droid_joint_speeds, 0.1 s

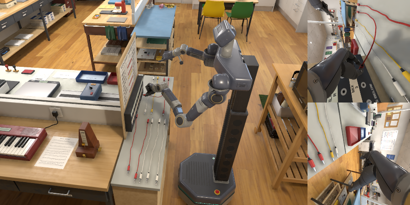R joints 104 63 -80 104 48 -52 -38, 437 -566 195, 24 -66 -71, 94 34 0, 72, tips 15 -12 123, 15 106 124, 6 43 75, -10 40 66, -21 39 60. L joints -9 39 -44 77 21 -50 -52, 556 -154 104, 71 -1 -71, 2 100 0, 0, tips 15 -36 124, 16 -57 125, 7 -44 69, -10 -40 61, -21 -40 54. Torso joints 665. Base. Camera 316 1390 1222, 9 -79 -61, -99 -11 -1

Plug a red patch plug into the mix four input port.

[-0.01, 0.00, 0.00, -0.01, 0.00, 0.00, 0.00, 0.26, 0.000, 0.000, 0.000, 0.000, 0.000, 0.000, 0.000, 0.000, 0.000, 0.000, 0.000, 0.000, 0.000, 0.000, 0.000, -0.02, 0.09, 0.02, -0.16, 0.10, 0.07, -0.07, 1.00, 0.000, 0.000, 0.000, 0.000, 0.000, 0.000, 0.000, 0.000, 0.000, 0.000, 0.000, 0.000, 0.000, 0.000, 0.000, 0.000, 0.000, 0.000, 0.00]
